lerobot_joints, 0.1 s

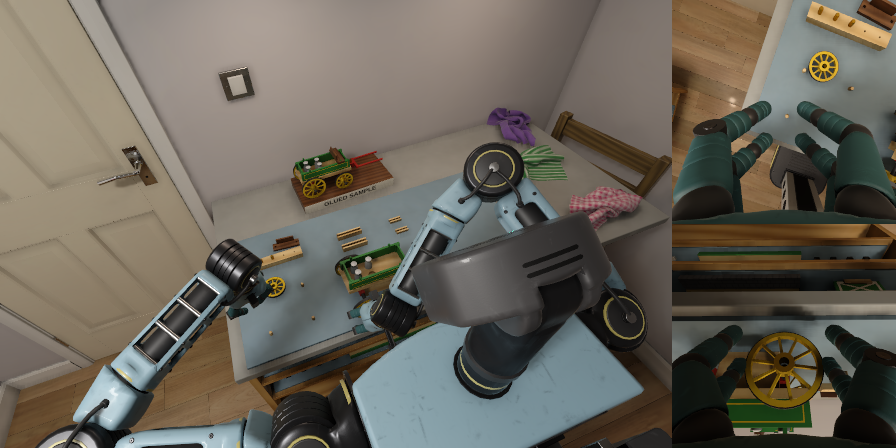R joints 119 -4 -117 126 -106 68 -137, 327 33 851, 47 0 -88, 0 100 0, 77, tips 19 -47 131, 19 47 131, -19 47 131, -19 -47 131. L joints 129 80 -113 135 -94 91 -17, 402 299 985, 32 11 -94, 34 -94 0, 23, tips 19 20 131, 19 -20 131, -19 -20 131, -19 20 131. Torso joints 625. Base. Camera -38 188 1629, 66 -16 -74, -33 -94 -8
{"right_j1.pos": 118.9, "right_j2.pos": -4.0, "right_j3.pos": -116.9, "right_j4.pos": 125.8, "right_j5.pos": -105.8, "right_j6.pos": 68.1, "right_j7.pos": -137.3, "right_grip.pos": 69, "right_thumb_x.pos": 18.9, "right_thumb_y.pos": -46.9, "right_thumb_z.pos": 131.5, "right_index_x.pos": 18.6, "right_index_y.pos": 46.8, "right_index_z.pos": 131.0, "right_middle_x.pos": -18.6, "right_middle_y.pos": 47.2, "right_middle_z.pos": 131.3, "right_ring_x.pos": -18.6, "right_ring_y.pos": -47.1, "right_ring_z.pos": 131.0, "left_j1.pos": 129.4, "left_j2.pos": 80.5, "left_j3.pos": -112.9, "left_j4.pos": 135.5, "left_j5.pos": -93.6, "left_j6.pos": 91.0, "left_j7.pos": -17.0, "left_grip.pos": 21, "left_thumb_x.pos": 18.6, "left_thumb_y.pos": 19.8, "left_thumb_z.pos": 131.1, "left_index_x.pos": 18.6, "left_index_y.pos": -19.7, "left_index_z.pos": 131.2, "left_middle_x.pos": -18.6, "left_middle_y.pos": -19.7, "left_middle_z.pos": 131.3, "left_ring_x.pos": -18.6, "left_ring_y.pos": 19.7, "left_ring_z.pos": 131.2, "t1.pos": 624.8, "forward.pos": 0.0, "left.pos": 0.0, "turn_left.pos": 0.0}

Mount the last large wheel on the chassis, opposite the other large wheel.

{"right_j1.pos": 118.9, "right_j2.pos": -3.7, "right_j3.pos": -117.2, "right_j4.pos": 125.4, "right_j5.pos": -105.9, "right_j6.pos": 67.8, "right_j7.pos": -137.9, "right_grip.pos": 70, "right_thumb_x.pos": 18.9, "right_thumb_y.pos": -47.2, "right_thumb_z.pos": 130.9, "right_index_x.pos": 18.6, "right_index_y.pos": 47.0, "right_index_z.pos": 131.6, "right_middle_x.pos": -18.6, "right_middle_y.pos": 35.1, "right_middle_z.pos": 131.8, "right_ring_x.pos": -18.6, "right_ring_y.pos": -34.2, "right_ring_z.pos": 131.0, "left_j1.pos": 129.4, "left_j2.pos": 80.5, "left_j3.pos": -112.9, "left_j4.pos": 135.5, "left_j5.pos": -93.6, "left_j6.pos": 91.0, "left_j7.pos": -16.9, "left_grip.pos": 21, "left_thumb_x.pos": 18.6, "left_thumb_y.pos": 20.3, "left_thumb_z.pos": 131.8, "left_index_x.pos": 18.6, "left_index_y.pos": -19.8, "left_index_z.pos": 131.2, "left_middle_x.pos": -18.6, "left_middle_y.pos": -20.0, "left_middle_z.pos": 131.4, "left_ring_x.pos": -18.6, "left_ring_y.pos": 20.0, "left_ring_z.pos": 131.3, "t1.pos": 624.8, "forward.pos": -0.1, "left.pos": 0.0, "turn_left.pos": 0.0}
